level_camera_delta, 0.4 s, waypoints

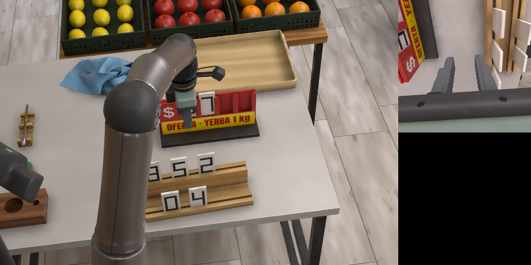R -94 1155 1111, 1 100 1, 15 1 -99, 28. Camera 1356, -4 74 68, 100 6 0

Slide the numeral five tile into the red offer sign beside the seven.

R476531430500499500500
